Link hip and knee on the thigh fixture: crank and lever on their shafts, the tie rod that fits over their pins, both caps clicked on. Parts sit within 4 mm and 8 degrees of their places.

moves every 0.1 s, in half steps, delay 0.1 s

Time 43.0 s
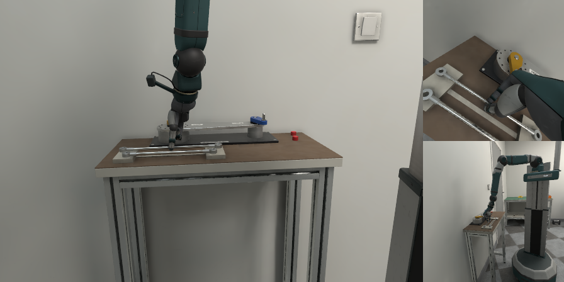C514 R469549447481593469494530595000t515535625i516553626m506544572e499409411

Rm500500497
Rt501510497i501491496m500500497
hold
R500496500t502508497m500500497
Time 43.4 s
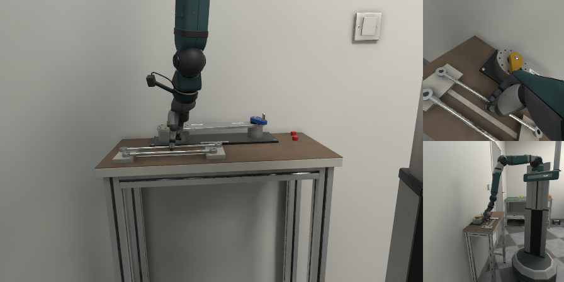C514 R469549447481593469494530595000t515538624i516556626m506544569e499409411

R504486502
R510474506
R528458518502502498500i502489497m500500497
R546444529502500496500
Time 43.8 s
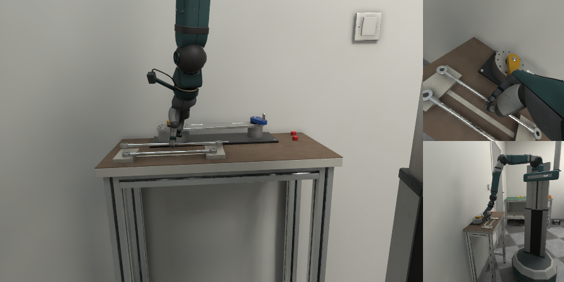C514 R470545448481593470494530595000t515538624i516556625m506544566e501404412

R562440539502500494500
R570442543502500494500m500501498
R573444545504500494500
R575446547504500494500
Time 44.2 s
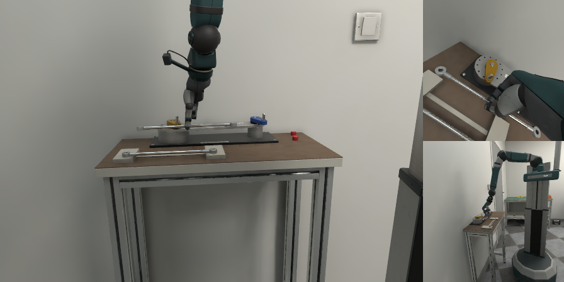C514 R484533456485595472495528596000t516538624i516555626m506545563e510392414

R571450545502500494500
R566456541502498494500
R556468533502498494500
R544480527
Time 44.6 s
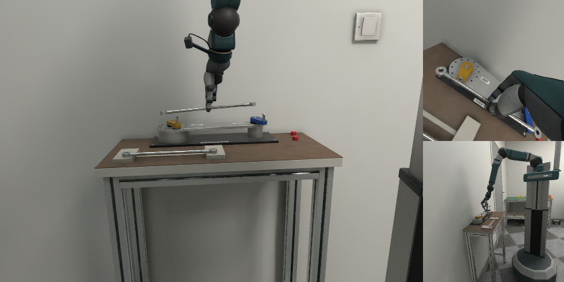C514 R498523466489596474496525597000t516538624i516555626m506545563e520385415

R528496516500500496500
R516504510
R508506504
hold
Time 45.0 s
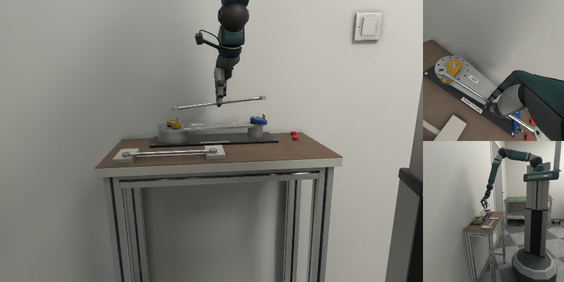C514 R503522469491596474497525597000t516538624i516555626m506545563e522386416

hold
R500498500
hold
hold
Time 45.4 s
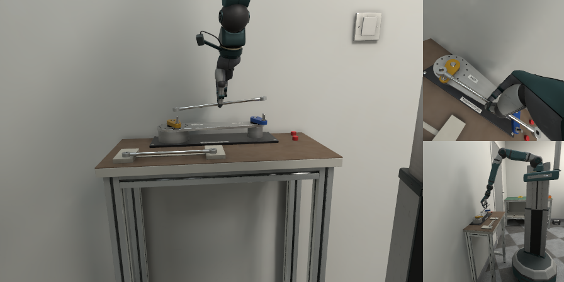C514 R503523469491596474497525597000t516538624i516555626m506545563e522386416

hold
hold
hold
R500502500
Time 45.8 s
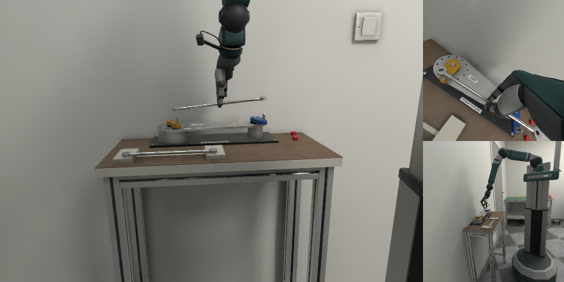C514 R503523469491596474497525597000t516538624i516555626m506545563e522386416

R500506500
R500508500
R502510500
R502510500
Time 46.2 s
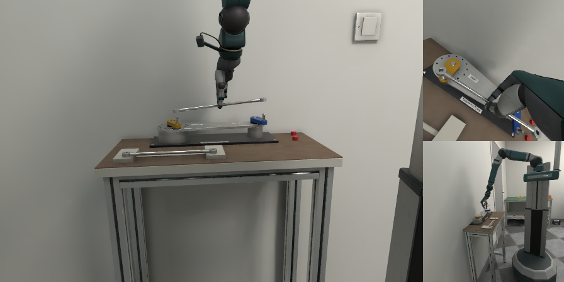C514 R503524469491596474497525597000t516538624i516555626m506545563e522388417

R500510500
R500510500
R500510500
R500508500
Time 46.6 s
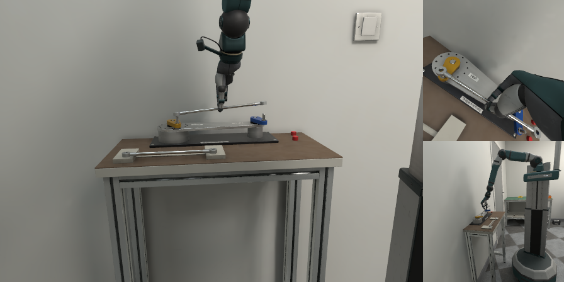C514 R504527469491596474497525597000t516538624i516555626m506545563e522390417

R500508500
R502508496
R502506494
hold
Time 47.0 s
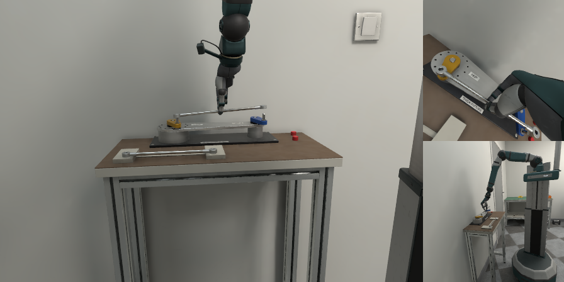C514 R504529468491596474497525597000t516538624i516555626m506545563e522391418

hold
hold
Rt502508498i502489495
hold
hold
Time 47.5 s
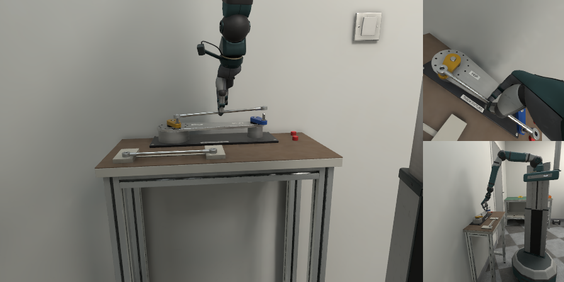C514 R504529468491596474497525597000t516537624i517555626m506545563e522391418

hold
R500502500
R502506500
R502508500
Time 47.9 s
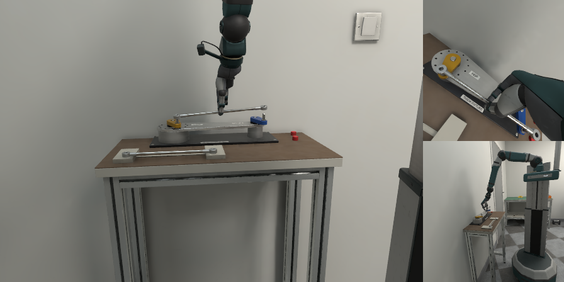C514 R504529468491596474497525597000t516537624i517554625m506545563e522392418

R500508500
R500506502i501491497
R500504502
hold
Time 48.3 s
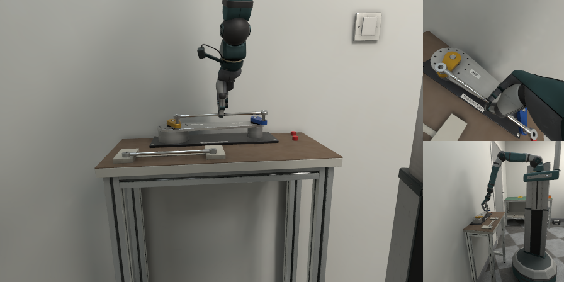C514 R504531468491596474497525597000t516537624i517555625m506545563e522393418

hold
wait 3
R500502500
R500506500
R500510500
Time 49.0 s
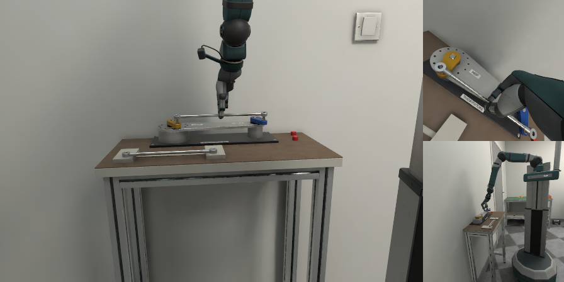C514 R504532468491596474497525597000t516537624i517554625m506545563e522394419

R500512498t501507498i500493498
R500510498t500502499i500498499
R500506500t500498500i500501500
Rt500496500i500502499
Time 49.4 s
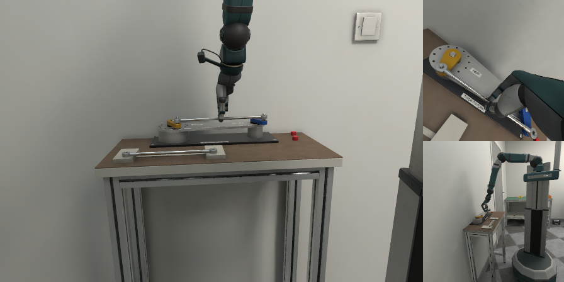C514 R504534468491596474497525597000t516536624i516556626m506545563e522396419

Rt500495500i500504499
Ri500503500
hold
Ri500502500m500500502
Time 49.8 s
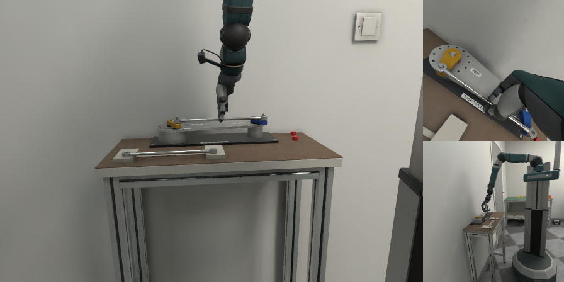C514 R504534468491596474497525597006t516532624i516560626m506545563e522396419

Ri499501500m500499507
Rm500499505
Ri499501500m500499507
Rm500500505
Rm500500505
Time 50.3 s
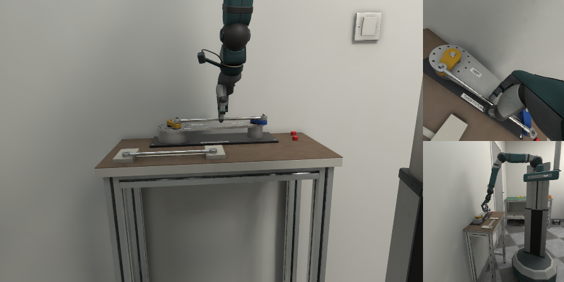C514 R504534468491596474497525597006t516532624i516562625m507543570e522396419

R502498500
R506490500502502500500
R516480500504506502500t500494500i500507500
R542474502506516504500t500493500
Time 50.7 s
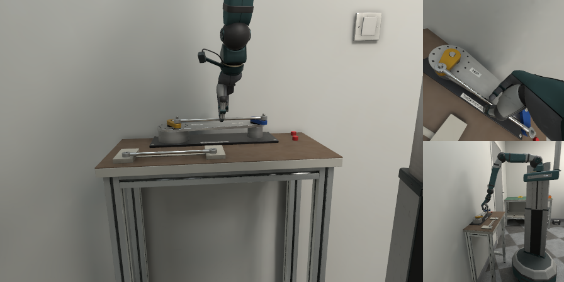C514 R505533469491597476498524597006t516531624i515562625m507543574e523394419

R570474505508524506500
R588478505512528506500t499497500
R594486505514530508500
R596492507514532508500
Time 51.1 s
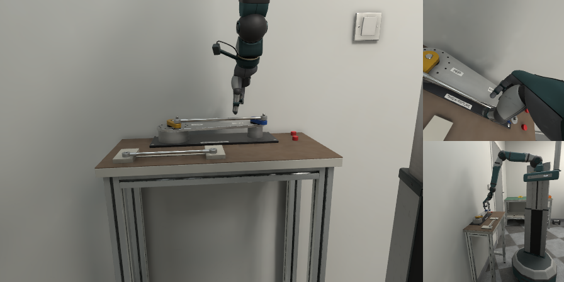C514 R520527470483597485514517597016t515525624i516569625m507544574e533389419

R598494505514532508500
R598496505514532506500
R598502505514532506500
R600514505516532506500
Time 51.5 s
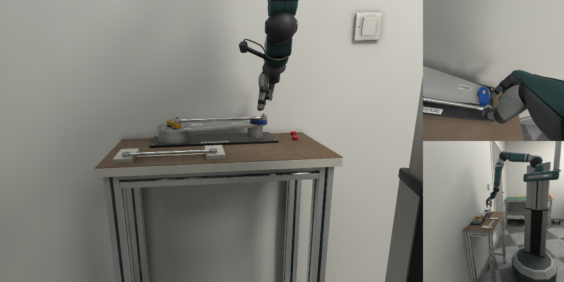C514 R539526472475597500537509593017t515525624i516569625m507544574e546389419

R598526505516530506500
R586544505514526504500
R566556503512520502500
R542560500508512502500
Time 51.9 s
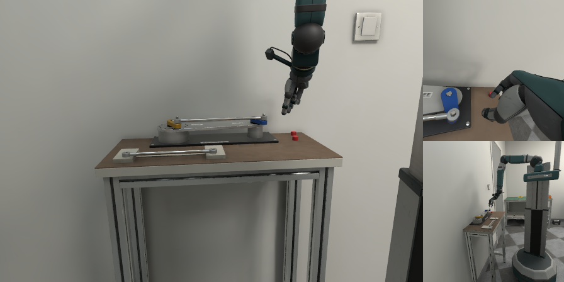C514 R558533474473595516555502584017t515525624i516569625m507544574e557400420

R524554500504506500500
R512538500502502500500
R506522498
R502510498
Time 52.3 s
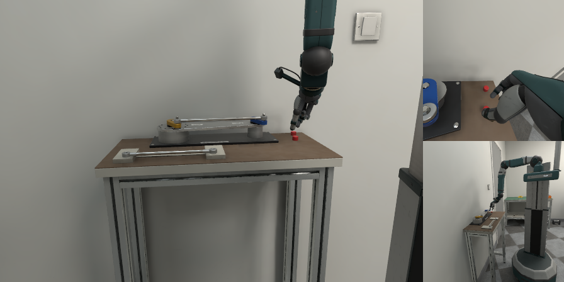C514 R562543474473594520558500581017t515525624i516569625m507544574e559409421

R502502500500500500500
hold
hold
hold
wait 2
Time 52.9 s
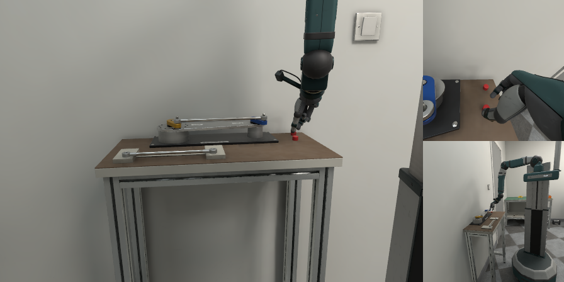C514 R562544474473594520559500581017t515525624i516569625m507544574e559409421

R500508500
R500518498
R500524498
R502526500t500506500i499496500
R502522500
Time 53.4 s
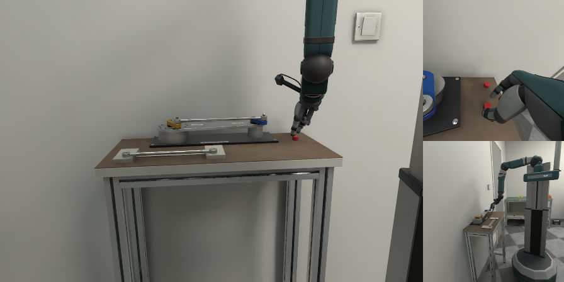C514 R562548474473594520559500581016t515525624i516569625m507544574e559414421

R500514500i500495500
Rt500504500i500495500
Rt500504500i501495500
Rt500504500i501495500
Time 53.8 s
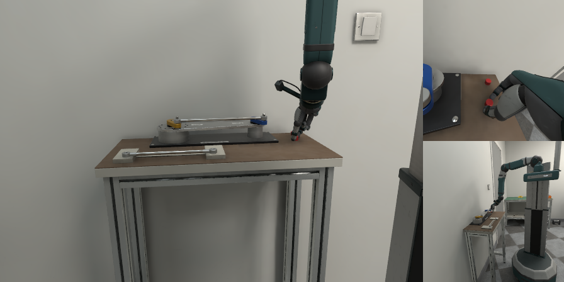C514 R562551474473594520559500581007t515531624i515563625m507544574e559416421

Rt500501500i500498500
Rt500504498i500495498m500500499
Rt501508497i501491497m500500497
Rt501510497i502490497
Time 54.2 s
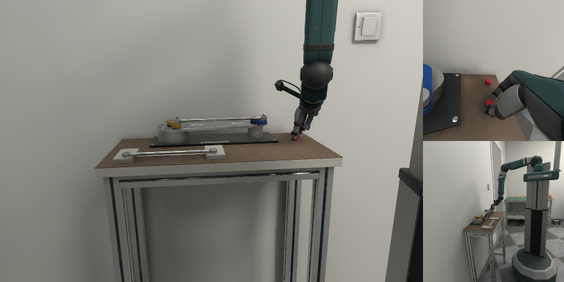C514 R562550474473594520559500581005t515532624i515561625m507544573e559416421

Rm500500497
Rt501510497m500500497
R498488500m500500497
R492474498500498500500m500500497
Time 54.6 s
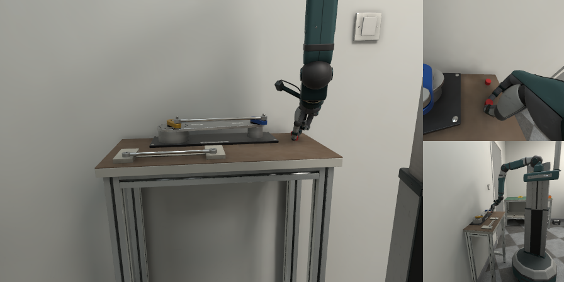C514 R562550474473594520559500581004t515533624i516560625m507544569e559415421

R474454496500494500500
R454440493500492500500m500500497
R438432491500488500500
R430432489500486500500m500500497
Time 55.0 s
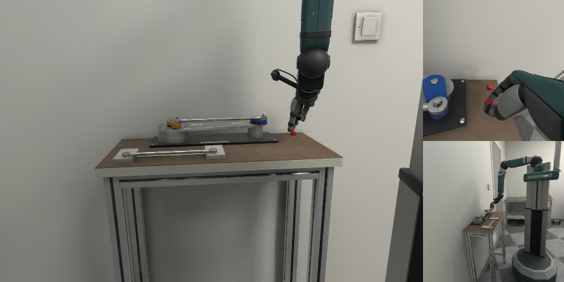C514 R556540473472594519555500584004t515533624i516561625m507544566e554403421

R430440491500486500500
R436450491500488500500
R446464493498490500500m500501498
R456476495498492500500
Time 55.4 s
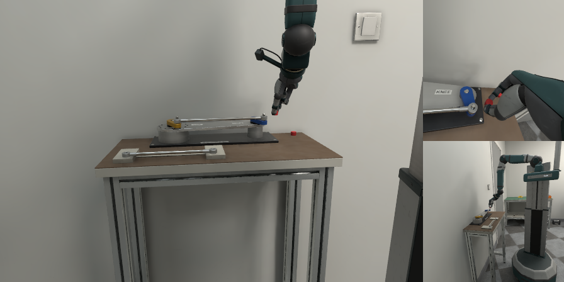C514 R542527471471594516546499589004t515533624i516561625m507544564e546392420

R470492496500494500500
R482504498
hold
hold
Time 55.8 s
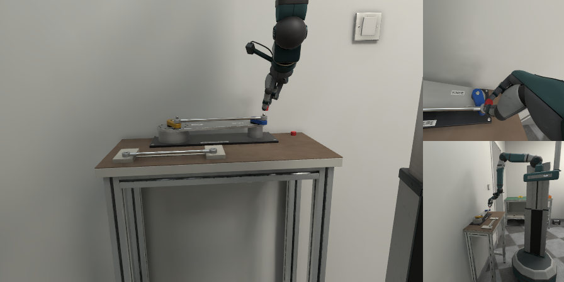C514 R537526470470594515543500590005t515533624i516561625m507545562e544391420

R498500500500500500500
hold
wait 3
R500502500t502509498
R498506498
